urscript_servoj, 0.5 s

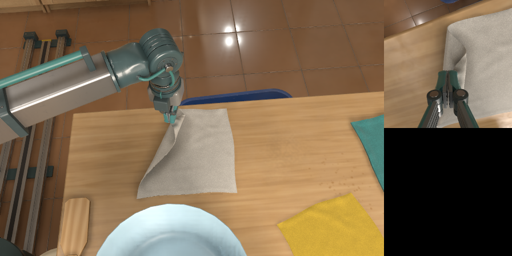R joints -20 93 184 165 0 -93 -54, 810 275 69, 0 0 -100, 96 -28 0, 0. Torso joints 629. Camera 854 -212 823, 1 51 -86, 100 -7 -3
servoj([-0.3471, 1.6169, 0.184, 0.165, 0.0011, -1.6173, -0.9350])
rq_move(255)
set_torso([0.629])

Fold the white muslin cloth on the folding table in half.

servoj([-0.2802, 1.6003, 0.217, 0.198, 0.0016, -1.6030, -1.3987])
